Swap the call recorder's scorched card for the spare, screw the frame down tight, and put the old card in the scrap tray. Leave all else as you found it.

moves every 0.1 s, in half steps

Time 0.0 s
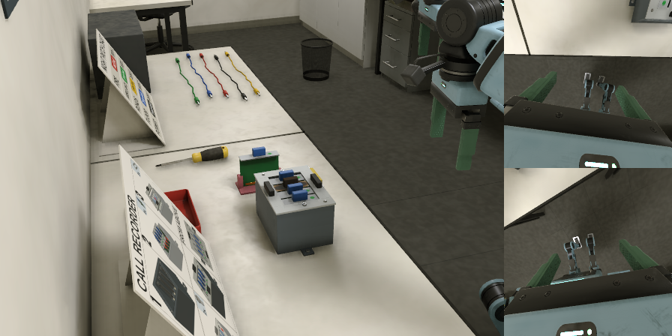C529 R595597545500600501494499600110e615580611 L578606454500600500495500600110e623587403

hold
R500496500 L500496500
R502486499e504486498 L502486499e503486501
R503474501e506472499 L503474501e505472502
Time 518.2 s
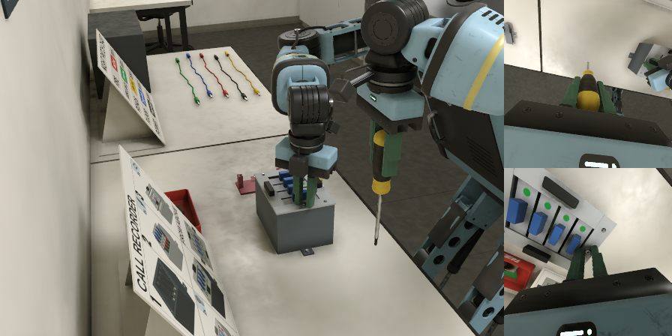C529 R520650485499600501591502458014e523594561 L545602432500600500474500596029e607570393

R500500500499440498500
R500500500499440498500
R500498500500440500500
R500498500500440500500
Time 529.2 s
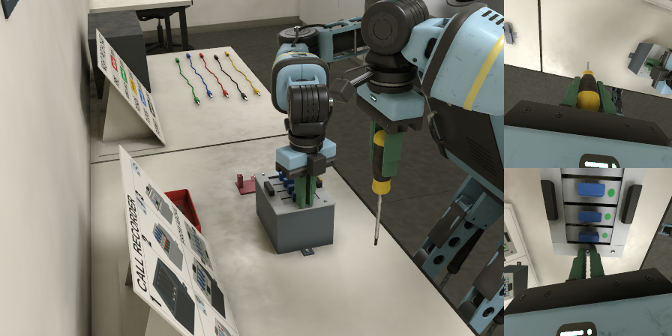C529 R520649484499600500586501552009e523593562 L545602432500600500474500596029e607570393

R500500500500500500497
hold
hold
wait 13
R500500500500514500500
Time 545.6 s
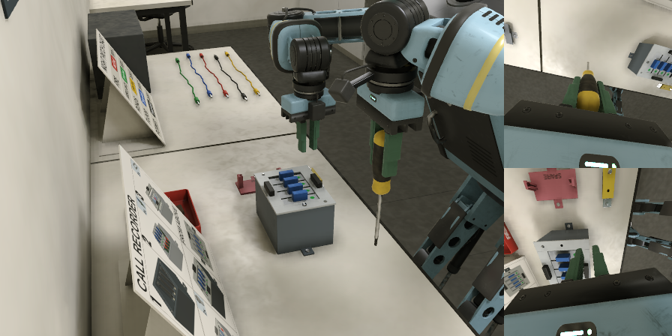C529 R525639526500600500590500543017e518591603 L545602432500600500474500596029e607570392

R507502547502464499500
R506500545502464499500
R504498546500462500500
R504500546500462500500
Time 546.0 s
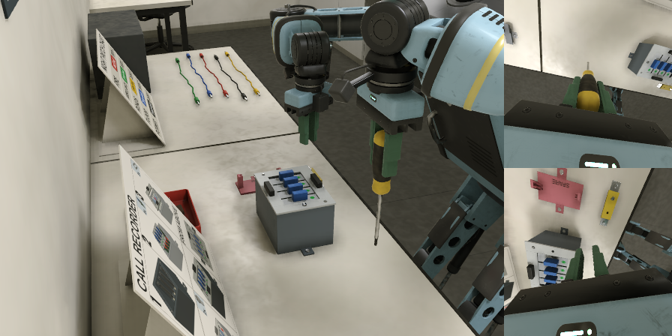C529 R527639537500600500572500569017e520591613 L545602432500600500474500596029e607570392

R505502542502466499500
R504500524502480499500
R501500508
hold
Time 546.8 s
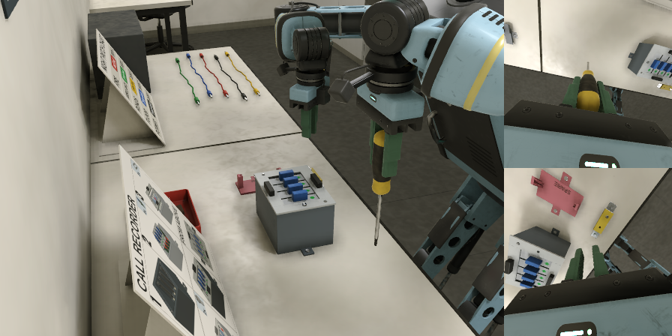C529 R528639547500600500551500586017e523592622 L545602432500600500474500596029e607570392

R505500543500462500500
R505502543500462500500
R504502546500464500500
R504502546500464500500e524492546
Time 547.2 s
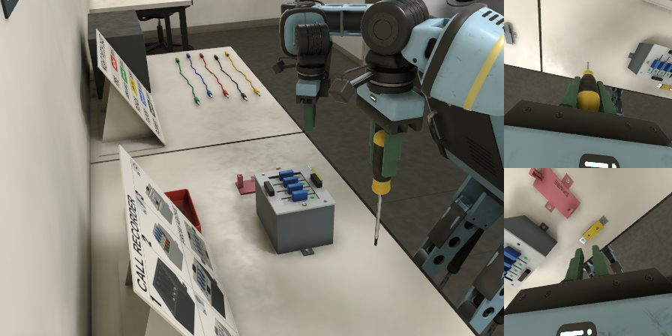C529 R529640557499600500524500597017e528592633 L545602432500600500474500596029e607570392

R505508542500464500500
R504524531502464499500
R503540518502464499500
R501556508500464500500
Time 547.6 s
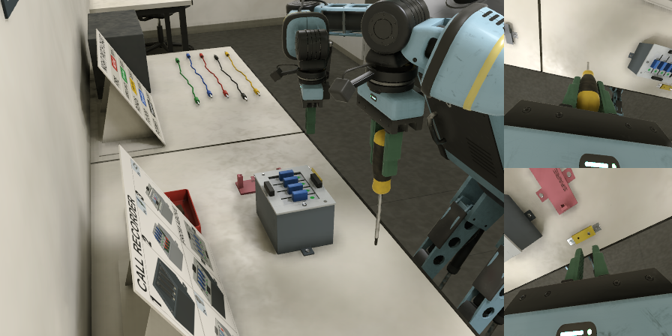C529 R530646562500600500496500600017e532593640 L545601432500600500474500596029e607570393

R499564503500464500500
R500568500500464500500
R502566499500464500500
R500560500500468500500e504518498
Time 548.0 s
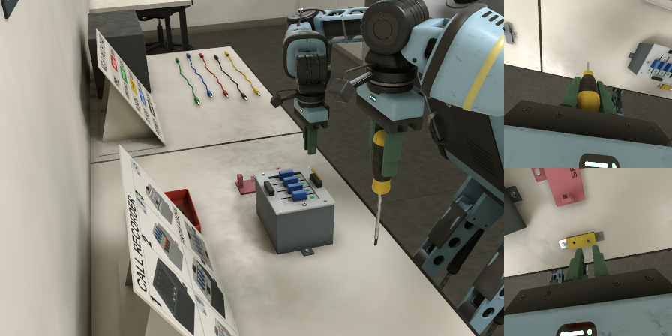C529 R530661563500600501469500595017e533600640 L545602432500600500474500596029e607570392

R498554501500472500500
R498544501500478500500
R501534502500484500500
R500514500499492503500
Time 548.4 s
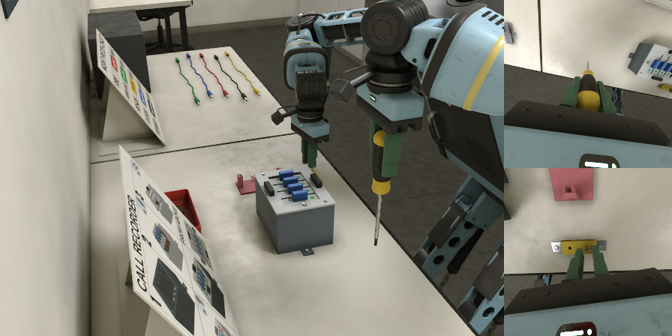C529 R530669563500600501456500590017e533603639 L545602432500600500474500596029e607570393

hold
R501500502500500500500
hold
R500500500
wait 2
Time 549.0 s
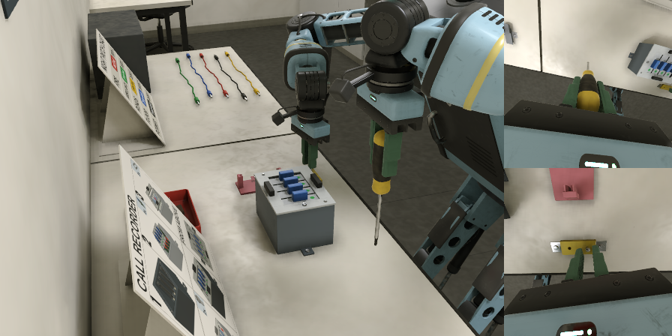C529 R530670563499600500455499589017e534603639 L545602432500600500474500596029e607570393

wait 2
R502502499
R503506497
R503508497
R500510500
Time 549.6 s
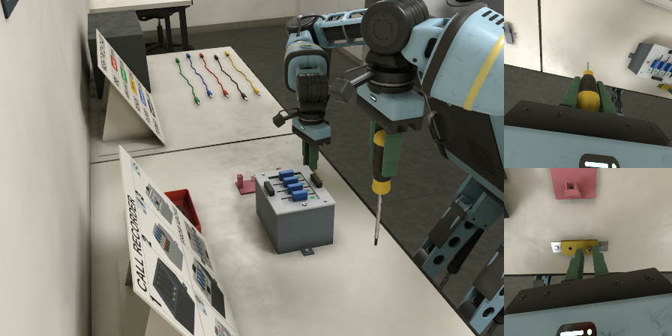C529 R531671562499600500455499589017e533604639 L545602432500600500474500596029e607570393

R498510501
R500508500
R500506500
R500506500
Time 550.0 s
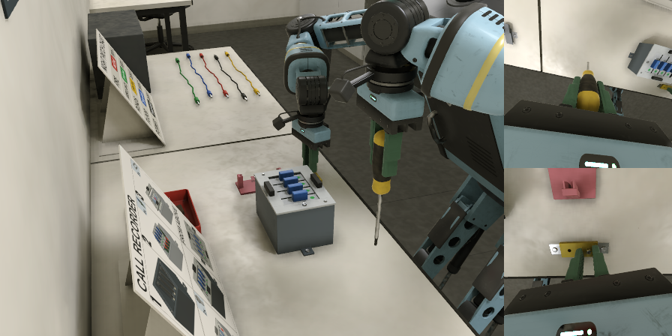C529 R530673562499600500455499589017e534605639 L545602432500600500474500596029e607570393

R500506500
hold
R500502500
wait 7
R501498502
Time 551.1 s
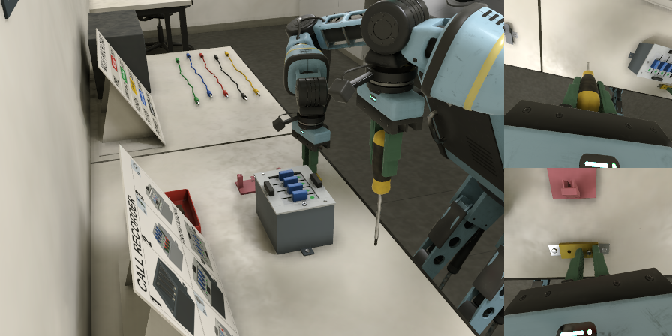C529 R531674562499600500455499589017e534605639 L545602432500600500474500596029e607570393

hold
hold
R500498500500500500494
hold
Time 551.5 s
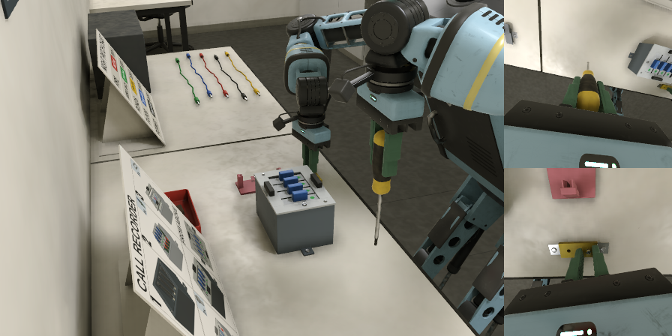C529 R531673563499600500455499589017e534605639 L545602432500600500474500596029e607570393

R500500500
R500500500500500500497
hold
R500500500500500500497
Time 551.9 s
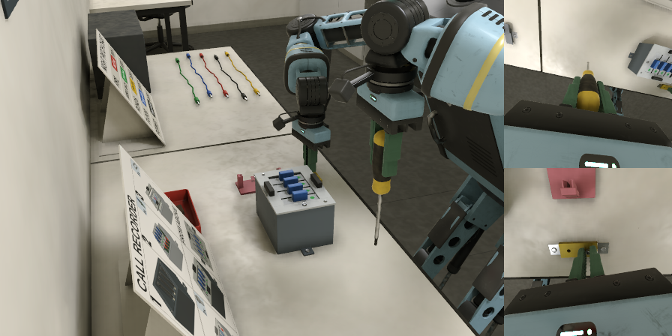C529 R531673563499600500455499589008e534605639 L545602432500600500474500596029e607570393

hold
hold
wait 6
R500488500
R500472500
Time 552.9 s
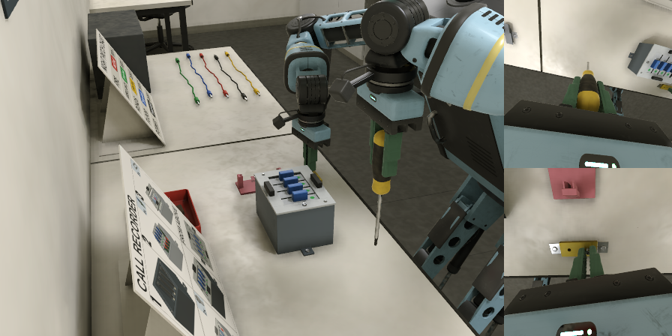C529 R531671563499600500455500589008e534605639 L545602432500600500474500596029e607570393

R500458500
R500446500
R500438500
R497434499
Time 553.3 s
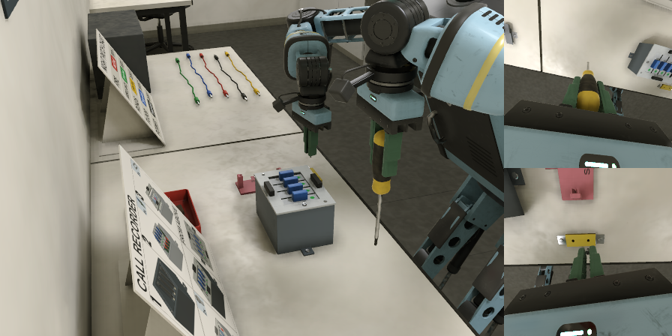C529 R531659563499600500455499589008e533600640 L545602432500600500474500596029e607570393

R497432499
R499432498501500497500e493462499
R498432496
R495434487
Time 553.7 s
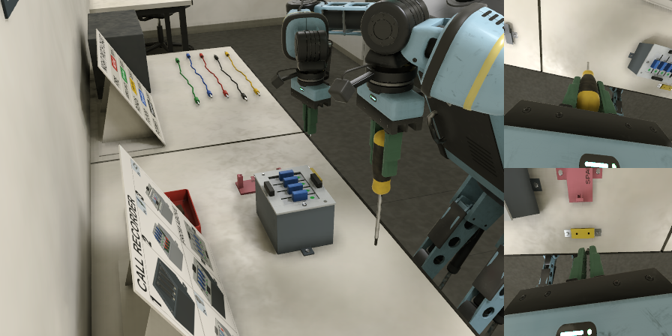C529 R530644562500600500455500589008e532592640 L545602432500600500474500596029e607570393

R486454467
R476476449
R472492440
R471500436
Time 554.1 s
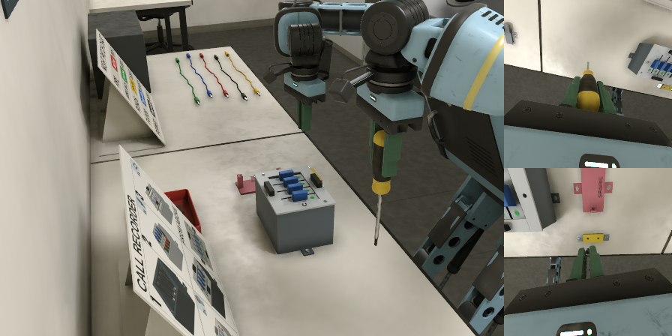C529 R525639551500600501455500589008e526590629 L545602432500600500474500596029e607570393

R471502436
R471502436
R471500436
R470500434e482492438
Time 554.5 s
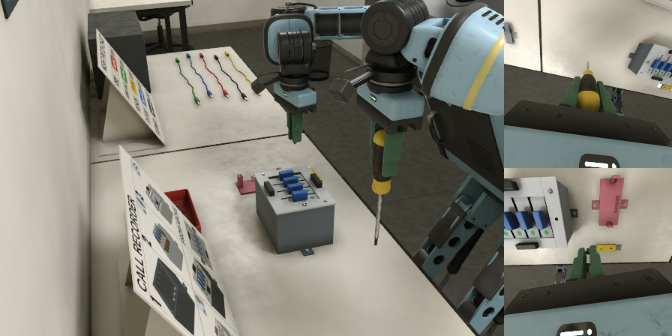C529 R518639536501600501455500589008e520590615 L545602432500600500474500596029e607570393

R471500436
R472502438
R475506441
R478508448
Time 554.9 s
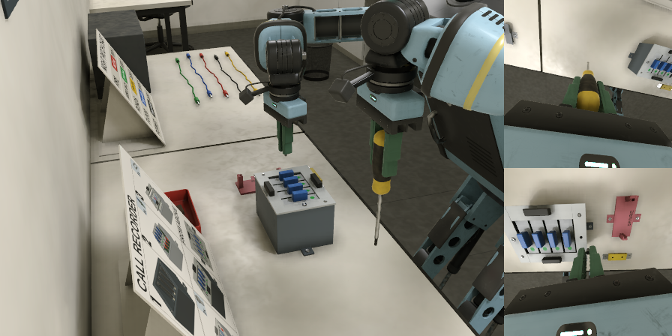C529 R512640523500600501455499589008e517590601 L545602432500600500474500596029e607570393

R486514467
R494518485
R497516497
R499512498
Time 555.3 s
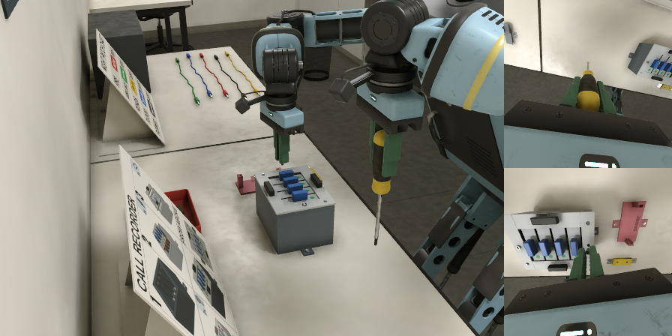C529 R511643520500600501455500589008e517591597 L545602432500600500474500596029e607570393

R500510500
R500512500
R500510500
R502508499
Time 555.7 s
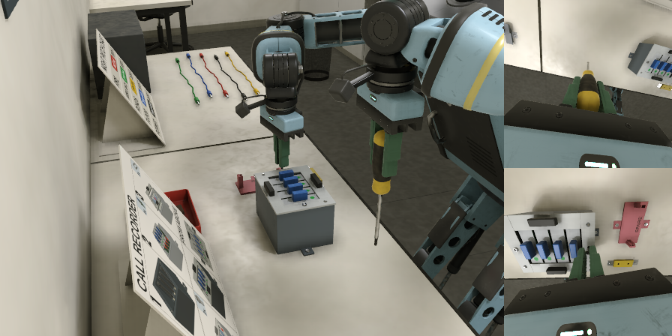C529 R511645520500600501455500589008e517593597 L545602432500600500474500596029e607570392

R502508499
R500506500
hold
hold
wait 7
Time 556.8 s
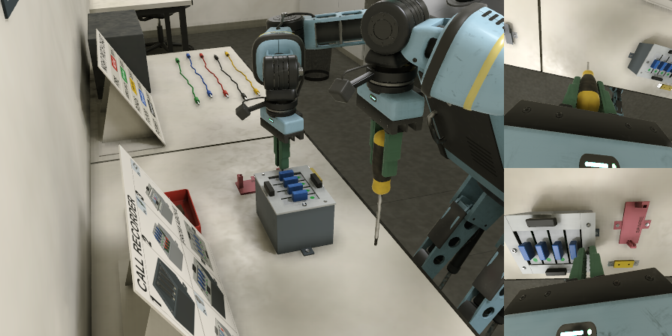C529 R511646520500600500455500589008e517593597 L545602432500600500474500596029e607570393

R501502502
R499504503
R499504503
hold
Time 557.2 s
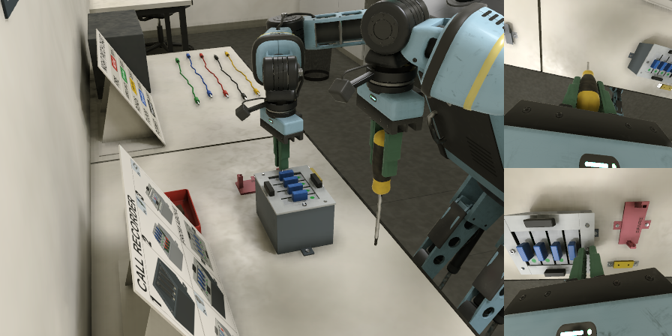C529 R511647520500600501455500589008e517593597 L545602432500600500474500596029e607570393

R500502500
R500504500
R500504500
hold
